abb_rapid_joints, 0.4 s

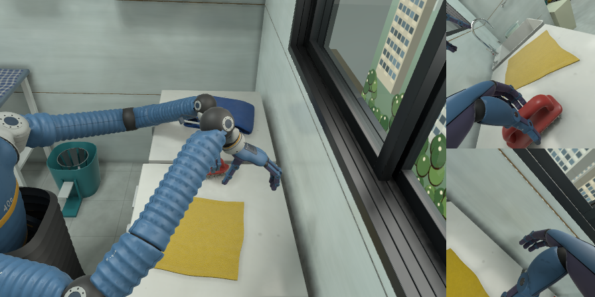R joints 109 25 -71 82 -115 92 -128, 883 -66 279, 0 0 -100, 100 0 0, 116, tips 15 -27 139, 23 111 142, 6 111 142, -11 111 137. L joints 71 44 -40 97 92 -89 -32, 768 257 62, 0 0 -100, -24 97 0, 58, tips 15 -5 144, 23 -78 142, 6 -78 142, -10 -79 137. Torso joints 226. Camera 749 -801 996, 6 78 -63, 100 -4 4
T_ROB_R: MoveAbsJ [108.9,25.3,-71.3,81.6,-115.3,92.1,-128.3], vmax, fine, tool0;
T_ROB_R: g_MoveTo 116.2;
T_ROB_R: Set_thumb [15.0,-27.0,138.7];
T_ROB_R: Set_index [23.1,110.7,142.2];
T_ROB_R: Set_middle [6.1,110.9,142.1];
T_ROB_R: Set_ring [-10.6,111.5,137.5];
T_ROB_L: MoveAbsJ [71.0,43.7,-39.6,96.7,91.9,-89.3,-31.7], vmax, fine, tool0;
T_ROB_L: g_MoveTo 57.9;
T_ROB_L: Set_thumb [14.9,-4.8,143.6];
T_ROB_L: Set_index [22.9,-77.5,142.0];
T_ROB_L: Set_middle [5.8,-77.9,141.9];
T_ROB_L: Set_ring [-10.3,-78.8,137.4];
Set_torso [225.7];

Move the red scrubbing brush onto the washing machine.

T_ROB_L: MoveAbsJ [70.6,43.8,-39.6,96.8,91.8,-89.0,-31.8], vmax, fine, tool0;
T_ROB_L: g_MoveTo 56.4;
T_ROB_L: Set_thumb [14.9,-6.3,143.6];
T_ROB_L: Set_index [22.9,-76.0,141.9];
T_ROB_L: Set_middle [5.8,-76.4,141.8];
T_ROB_L: Set_ring [-10.3,-77.2,137.4];
